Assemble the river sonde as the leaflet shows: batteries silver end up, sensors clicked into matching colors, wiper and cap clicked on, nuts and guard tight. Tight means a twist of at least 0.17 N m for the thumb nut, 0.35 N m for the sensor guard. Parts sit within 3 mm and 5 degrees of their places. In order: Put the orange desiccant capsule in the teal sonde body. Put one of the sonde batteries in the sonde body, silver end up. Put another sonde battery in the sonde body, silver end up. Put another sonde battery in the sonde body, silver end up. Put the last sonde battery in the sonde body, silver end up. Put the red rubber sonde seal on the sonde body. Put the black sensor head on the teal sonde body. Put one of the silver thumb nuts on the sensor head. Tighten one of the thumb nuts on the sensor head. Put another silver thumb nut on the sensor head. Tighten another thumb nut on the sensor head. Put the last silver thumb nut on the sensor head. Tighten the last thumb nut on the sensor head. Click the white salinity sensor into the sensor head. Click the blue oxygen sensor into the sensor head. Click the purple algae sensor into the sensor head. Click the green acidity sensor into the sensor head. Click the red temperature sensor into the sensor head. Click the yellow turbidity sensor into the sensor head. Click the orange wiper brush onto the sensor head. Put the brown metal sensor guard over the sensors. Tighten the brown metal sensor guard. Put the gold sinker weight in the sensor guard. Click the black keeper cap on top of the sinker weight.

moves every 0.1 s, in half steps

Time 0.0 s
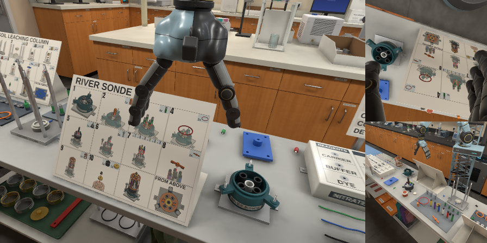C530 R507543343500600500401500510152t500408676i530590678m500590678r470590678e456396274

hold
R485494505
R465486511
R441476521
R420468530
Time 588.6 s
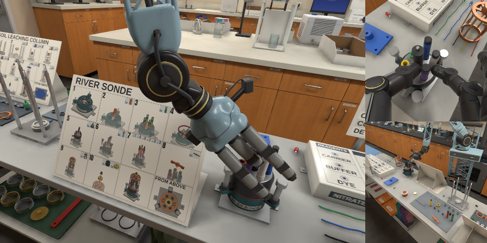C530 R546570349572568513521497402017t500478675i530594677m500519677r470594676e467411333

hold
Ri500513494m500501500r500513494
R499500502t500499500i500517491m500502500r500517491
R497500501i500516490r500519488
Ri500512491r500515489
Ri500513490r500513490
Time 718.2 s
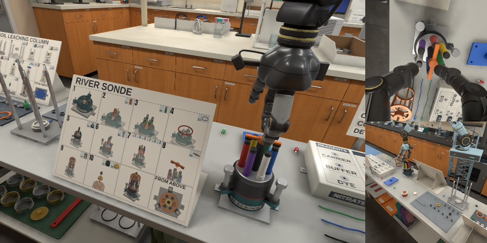C530 R553555352501600500523500597026t500475676i530624657m500524679r470624657e474408316

R506506522500514500500
R502510516500510500500
R500516506500506500500
R499518502
R499520502
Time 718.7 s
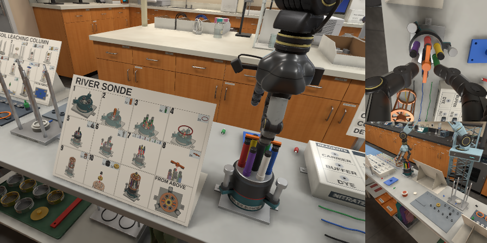C530 R554559355500600500531500595025t500475676i530624657m500524678r470624657e475411320

R499518502
R500514500
R500510500
hold
hold
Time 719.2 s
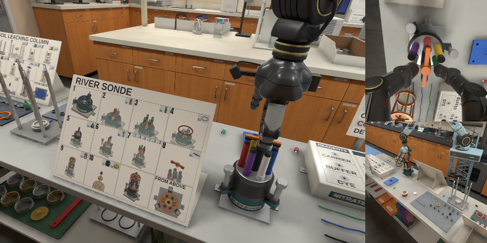C530 R554562355500600500531500595025t500475676i530624657m500524678r470624657e477412321

hold
Rt500503500m500496500
Rt500505500m500494500
Rm500494500
Rt500505500m500494500
Rt500499500m500494500
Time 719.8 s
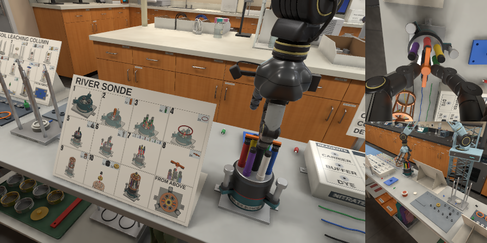C530 R554562355500600500531500595015t500479676i530624657m500517679r470624657e477412321

Rt500502499m500496498
Rt500504499i500495504m500494497r500495505
Rt500505498i500493506r500493506
Ri500492506m500494498r500493506
Ri500492506r500493505
Rt500504499i500492506r500493505
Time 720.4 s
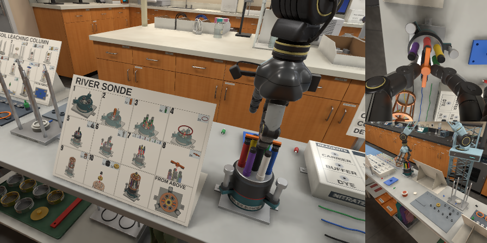C530 R554562355500600500531500595014t500480676i530615664m500517678r470617664e477412321

Ri500492505r500493505
Ri500494504r500493505
Ri500495503
R500498500
hold
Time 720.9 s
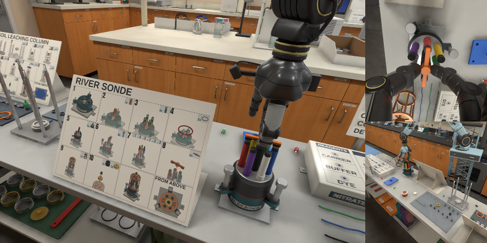C530 R554562355500600500531500595014t500479676i530606671m500517678r470607670e477412321

R500496500
hold
R500500500
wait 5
Rr500499500
Rt500502499m500497499
Rt500499500m500501500r500501500
hold
Rt500499500m500501500
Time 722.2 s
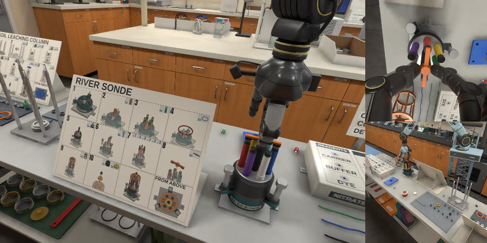C530 R554562355500600500531500595016t500478676i530606671m500518679r470609670e477412321

Rt500499500m500501500
Rt500498500m500502500
Rt500495500i500502499m500506500r500502498
Ri500510493r500506495
Rt500498500i500514490r500512490
Ri500513490r500513490
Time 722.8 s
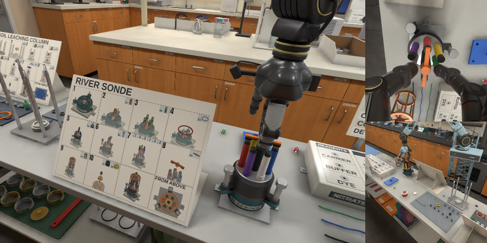C530 R554562355500600500531500595027t500474676i530614665m500524679r470613666e477412321

Ri500509493r500510492
Ri500506496
Rr500503498
Ri500501499
Rm500499500r500501499
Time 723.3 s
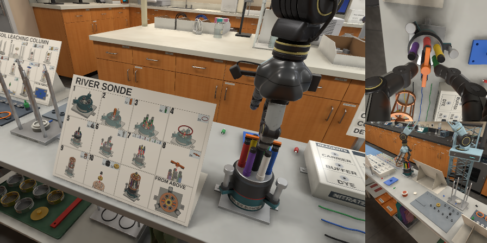C530 R554562355500600500531500595027t500474676i530623658m500524679r470625657e477412321

R498492499t500497500i500502498m500503500
R498484499t500493500m500506500
R501470498500498500500t500490500i500504496m500509500
R503460497500496500500t500489500m500511500
R518460488500488500500t500489500m500511500
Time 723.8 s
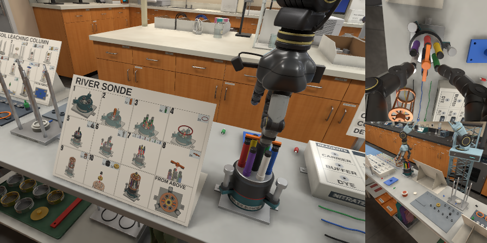C530 R554556355501600500529500596045t500465676i530622659m500533679r470625657e475410319

R538474472499478502500t500488499m500512499
R557488461499470502500t500488499i500503497m500511499
R565498458500466500500t500488500m500512500
R565502458500464500500t500488500i500503497m500511500
R563502457500464500500t500488500m500511500
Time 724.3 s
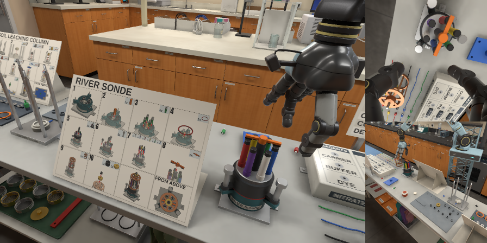C530 R567553346500600499503501600079t500448676i530621660m500551678r470625657e482413311

R566506456500464500500t500488500m500511500
R568506457501464498500t500488500m500512500
R568508457501466498500t500488500i500503497m500512500
R568510457500466500500t500487500m500511500
R568516452500466500500t500488500m500511500
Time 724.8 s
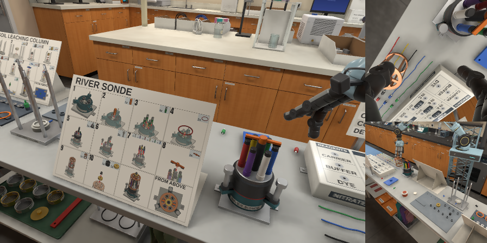C530 R585554334500600500470500596115t500431676i530620661m500569679r470625657e494422303

R568518452501466498500t500488500i500503497m500511500
R566520451501466498500t500488500m500511500
R564520455501468498500t500489500i500503497m500511499
R562524454501470498500t500489500i500503497m500511499
R562522454501470498500t500494501i500503497
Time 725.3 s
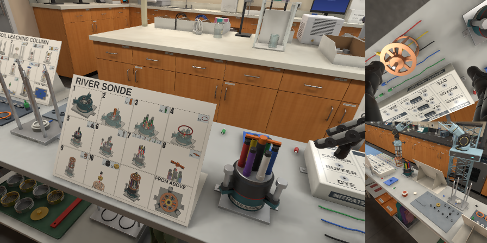C530 R602560322500600500443500582151t500413676i530618663m500587678r470625657e505434294

R562522454500470500500t500496500i500503497
R563524457500470500500t500497500
R553524461501474498500i500505496
R538516470499480497500
R522506483499490497500i500506495
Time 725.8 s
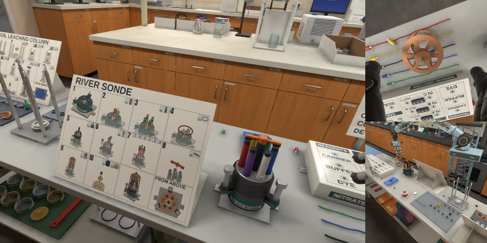C530 R617565311499600500424500566152t500407676i530619662m500591678r470625657e514449287

R508502497501496498500i500505496
Ri500504496
R498500499
hold
Ri500499501r500498502
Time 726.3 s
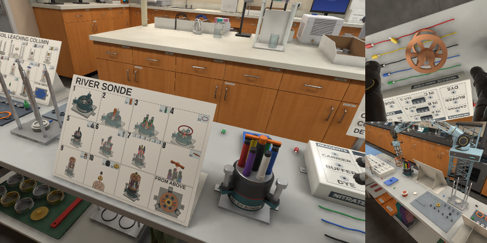C530 R618566311500600500423500564152t500407676i530624657m500591678r470625657e515450286

Ri500490508r500490509
Ri500478516r500478516
Ri500473517r500475516
Ri500476513r500480512
Rr500485507
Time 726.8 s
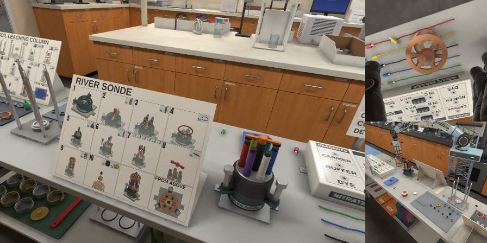C530 R618566311500600500423500564152t500407676i530597676m500591678r470599675e515450286

hold
hold
R500500500m500498500
R498510499t500504500i500496500m500495501r500496500
R498522499t500507500i500493500m500492501r500493500
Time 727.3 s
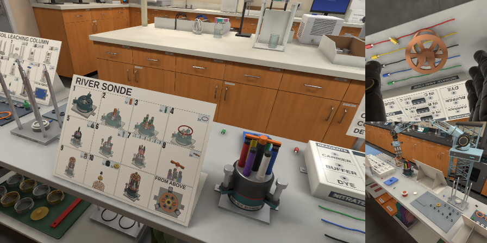C530 R618567311500600500423500564152t500410677i530587679m500587678r470588679e515450286

R498534499t500510499i500491499m500491500r500491499
R500542500t500509499i500490500m500490500r500490500
R499546502t500508499i500491500m500496500r500491500
R499546502t500506500i500496500m500496500r500496500
R497546501t500500499i500497500m500497500r500497500
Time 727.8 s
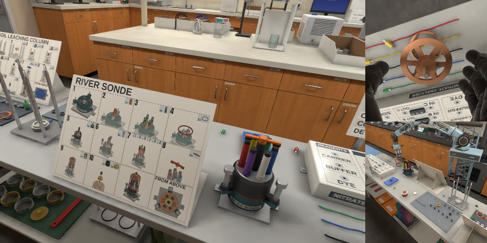C530 R617579311500600500423500564130t500422676i530575678m500576679r470575678e517456287

R498544499t500500499
R500534500t500502500
R500524500t500503501i500498500m500499500r500498500
Rt500501500i500499500r500499500
R500502500t500502500
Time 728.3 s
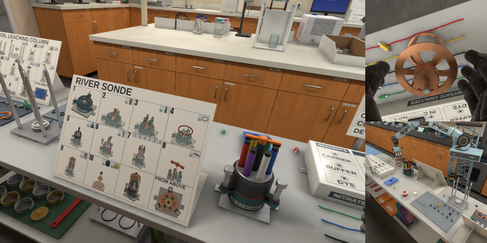C530 R617585311500600500423500564127t500423676i530573678m500574678r470573678e519460287

Rt500508501i500497501m500497501r500497501
Rt500501500i500501500m500500499r500501500
Ri500499500r500500499
Rt500501499i500497499m500497499r500497499
Rt500503499m500495500
Rt500504499i500496499m500494500r500495500
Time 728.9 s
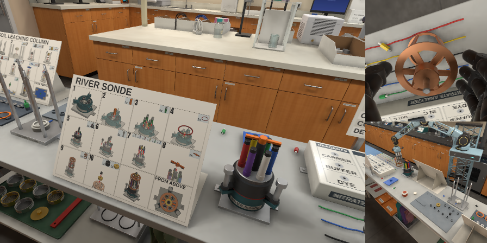C530 R618585311500600500423500564117t500429676i530569678m500569678r470569678e519460287

Rt500503500i500495500m500494500r500494500
Rt500502500i500494500m500494500r500494500
Rt500502500i500494500m500494500r500494500
Rt500503500i500494500m500494500r500494500
Rt500504500i500494500m500494500r500494500
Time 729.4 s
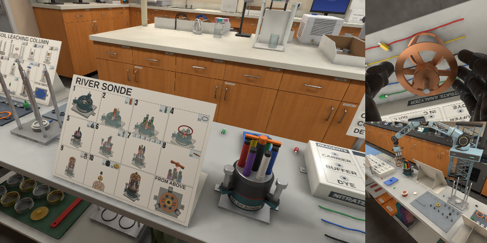C530 R618585311500600500423500564107t500431676i530561678m500561678r470561678e519460287

Rt500505500i500494500m500499500r500494500
Rt500505500i500494500r500494500
Rt500505500i500494500r500494500
Rt500505500i500494500r500494500
Rt500502500i500495500r500495500
Rt500500501i500499500r500499500
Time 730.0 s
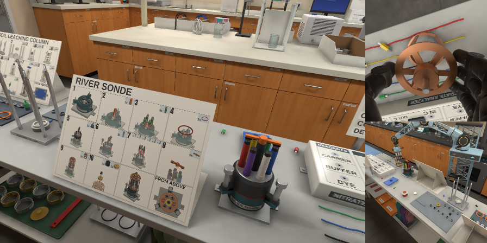C530 R618585311500600500423500564101t500436676i530552678m500561678r470552678e519460287

Rt500507500i500497500m500496500r500497500
Rt500514500i500494500m500493501r500494500
Rt500519500i500492500m500490501r500492500
Ri500492500r500491500
Rt500522499i500489499m500487500r500488499
R497496501t500524498i500487499m500485500r500487499
R497494501
R500488500t500524498r500487499
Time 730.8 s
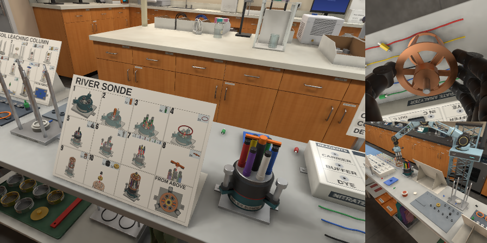C530 R617585311500600500423500564097t500440676i530550678m500560678r470551678e519460287

R500486500
R500484500
R500484500
R500486500
R500490500
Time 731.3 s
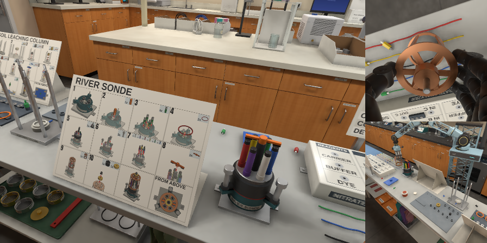C530 R618582311500600500423500564097t500440676i530550678m500560678r470551678e518458287

hold
hold
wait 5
R497480501500498500500
R495462502500496500500
R492440503500492500500
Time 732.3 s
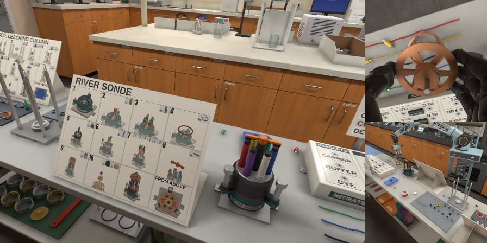C530 R617577311500600500422500563097t500440676i530550678m500560678r470551678e517456287

R492430503500490500500
R493424506500490500500
R491422505500490500500
R488422508499488502500
R485424511499488502500
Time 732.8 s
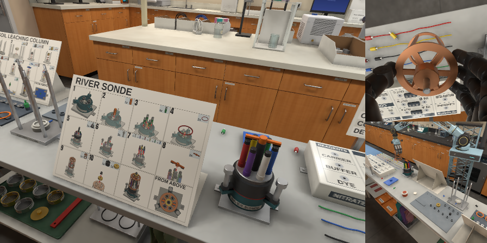C530 R615557313500600500416500554096t500440676i530550678m500560678r470551678e512444286

R478426517500486500500
R472428521500484500500
R467432523499482502500
R463436526499480502500
R457440530500480500500
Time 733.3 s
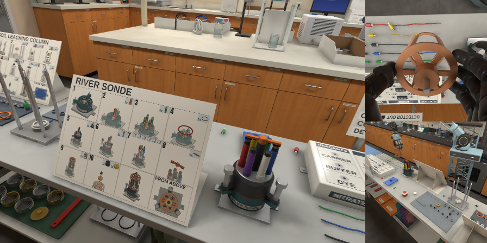C530 R608542318500600500409500542096t500440676i530550678m500560678r470551678e504432286

R450442531500480500500
R447446534499478502500
R448452537499478502500
R445458538499480502500
R442462541502482501500
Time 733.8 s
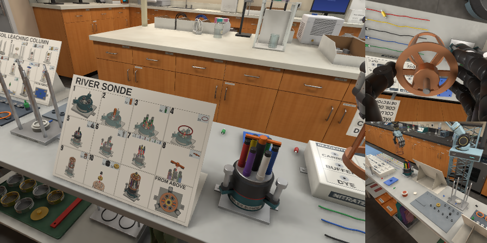C530 R593528328501600500402501522096t500440676i530550678m500560678r470551678e494419287

R439470542502484501500
R439480542499484502500
R437488541499486502500
R437490543499486502500
R437494541500488500500
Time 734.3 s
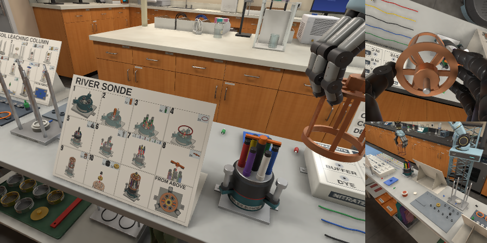C530 R578524338500600500400500510096t500440676i530550678m500560678r470551678e484409289

R438496544502488501500
R438498544501488503500
R438498544499488502500
R437498541500488500500
R437500541500488500500
